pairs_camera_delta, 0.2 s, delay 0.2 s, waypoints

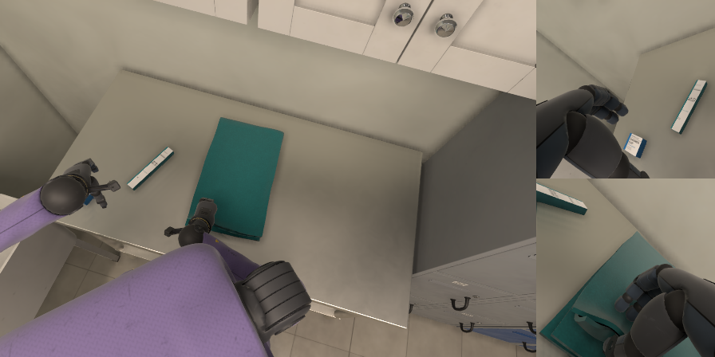R -202 117 1036, -5 31 95, 21 -92 32, 30, tips 17 14 106, 26 60 107, 7 60 107. L -426 20 794, -7 42 91, 49 81 -34, 83, tips 17 11 104, 26 -92 107, 7 -92 107. Camera 1034, 7 -42 -91

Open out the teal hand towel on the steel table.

R: position x=+1 y=-5 z=+2 grip=-17 thumb thumb_x=+0 thumb_y=+9 thumb_z=+0 index index_x=+0 index_y=-10 index_z=+0 middle middle_x=+0 middle_y=-10 middle_z=+0 | L: position x=+0 y=+0 z=+0 rotation rx=+0.1 ry=+0.0 rz=+0.0
